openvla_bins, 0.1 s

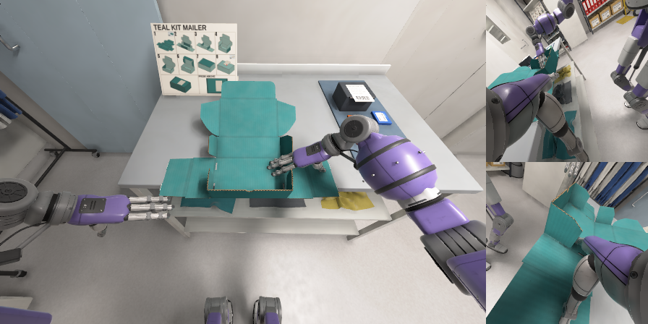R 195 44 594, 7 58 81, -99 -2 10, 96, tips -2 -27 113, 26 139 103, 1 154 102, -17 145 98. L -284 164 460, 10 55 83, -96 26 -6, 96, tips 18 31 114, 27 -145 95, 5 -154 102, -18 -147 95. Base. Head 0 54. Camera 1326, 0 -58 -81

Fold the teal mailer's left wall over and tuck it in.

128 128 128 128 128 128 255 128 128 128 128 128 128 128 128 128 128 128 128 110 126 133 127 130 131 255 128 128 128 128 128 128 128 128 128 127 128 129 128 128 128 128 128
